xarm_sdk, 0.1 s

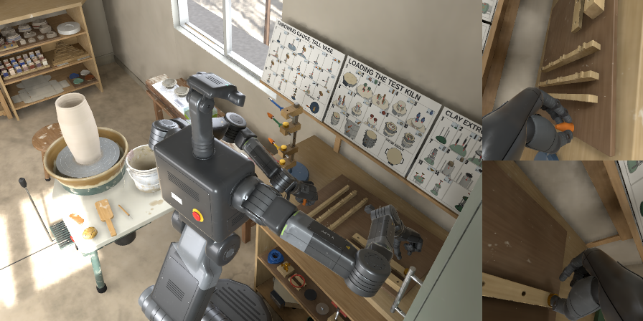R 407 -549 85, -14 -29 -95, 92 -39 -2, 15, tips 15 25 124, 15 68 126, 7 43 74, -10 40 66, -21 39 60. L 396 -127 45, 32 27 -91, -64 77 0, 9, tips 15 -34 125, 24 -58 126, 7 -60 125, -10 -40 61, -21 -40 55. Base. Camera -620 -736 1315, 54 51 -67, 69 -73 0
right.set_servo_cartesian([406.9, -548.9, 85.1, -179.0, 18.4, 67.6])
right.set_gripper_position(135)
right.move_thumb(15.0, 25.3, 124.4)
right.move_index(14.9, 68.0, 125.5)
right.move_middle(6.6, 43.1, 74.2)
right.move_ring(-9.9, 40.5, 66.3)
right.move_little(-21.0, 38.8, 59.8)
left.set_servo_cartesian([396.4, -127.2, 45.1, -180.0, 25.1, -140.0])
left.set_gripper_position(84)
left.move_thumb(14.7, -34.3, 124.7)
left.move_index(23.9, -57.5, 126.0)
left.move_middle(6.6, -59.9, 125.3)
left.move_ring(-9.6, -39.9, 61.1)
left.move_little(-21.2, -39.8, 55.5)
base.move(0.0, 0.0, 0.0)

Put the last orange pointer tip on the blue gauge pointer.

right.set_gripper_position(138)
right.move_thumb(15.2, 25.0, 124.4)
right.move_index(14.7, 67.8, 125.5)
right.move_ring(-9.9, 40.5, 65.4)
right.move_little(-20.8, 39.2, 59.4)
left.set_servo_cartesian([396.3, -127.5, 65.1, -180.0, 25.1, -140.1])
left.set_gripper_position(0)
left.move_thumb(15.8, -40.6, 123.4)
left.move_index(23.3, -53.1, 124.8)
left.move_middle(6.4, -57.9, 124.6)
left.move_ring(-9.6, -40.4, 60.0)
left.move_little(-21.0, -40.5, 53.8)
